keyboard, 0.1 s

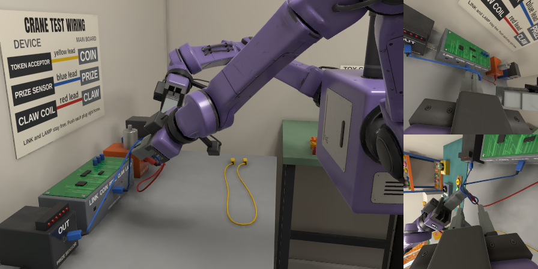R -86 223 814, -22 64 -73, -19 71 68, 32. L -126 252 747, -66 53 53, 27 -50 82, 4. Base. Camera 433, 0 28 96, 100 0 0

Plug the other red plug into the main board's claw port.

L> x4
